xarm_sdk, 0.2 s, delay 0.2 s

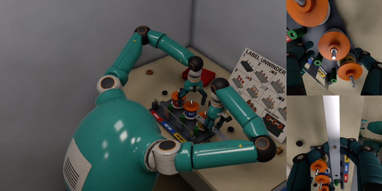R 388 -134 1001, 1 0 -100, -100 -5 -1, 17, tips 0 -17 144, 12 17 146, -12 17 146. L 454 112 947, 0 1 -100, 87 -49 -1, 91, tips 0 55 145, 12 -53 146, -12 -54 146. Base. Camera -437 -959 2104, 39 68 -63, 86 -51 -2
right.set_servo_cartesian([387.8, -133.5, 1001.4, -179.5, 0.1, -87.1])
right.set_gripper_position(115)
right.move_thumb(0.0, -17.2, 143.7)
right.move_index(11.5, 16.9, 146.0)
right.move_middle(-11.5, 17.0, 145.8)
left.set_servo_cartesian([454.2, 112.0, 947.3, -179.5, -0.7, 60.4])
left.set_gripper_position(615)
left.move_thumb(0.0, 54.8, 145.2)
left.move_index(11.5, -53.4, 146.5)
left.move_middle(-11.5, -53.7, 146.5)
base.move(0.0, 0.0, 0.0)

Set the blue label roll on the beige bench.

right.set_servo_cartesian([387.7, -133.4, 1001.9, -179.5, 0.1, -87.1])
right.set_gripper_position(15)
right.move_thumb(0.0, 15.9, 124.7)
right.move_index(11.5, -14.0, 130.3)
right.move_middle(-11.5, -12.9, 130.8)
left.set_servo_cartesian([452.7, 112.3, 896.3, -179.6, -0.2, 60.4])
left.set_gripper_position(461)
left.move_thumb(0.0, 42.6, 145.2)
left.move_index(11.5, -41.2, 146.5)
left.move_middle(-11.5, -41.5, 146.4)
base.move(0.1, 0.0, 0.0)
